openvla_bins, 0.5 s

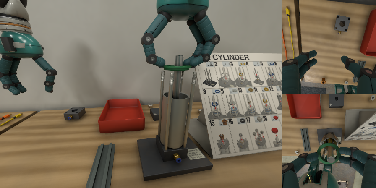R 72 -55 220, 0 96 29, 99 -5 16, 46, tips 0 -33 131, 12 30 131, -12 31 131. L -323 -18 326, -1 95 30, 99 -4 16, 61, tips 0 40 145, 12 -39 147, -12 -38 146. Base. Head -9 17. Camera 241, 0 -96 -30

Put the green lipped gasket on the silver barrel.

130 130 129 128 128 128 64 128 128 128 128 128 128 128 128 128 128 128 128 128 128 128 125 128 128 128 128 128 128 128 128 128 128 128 128 128 128
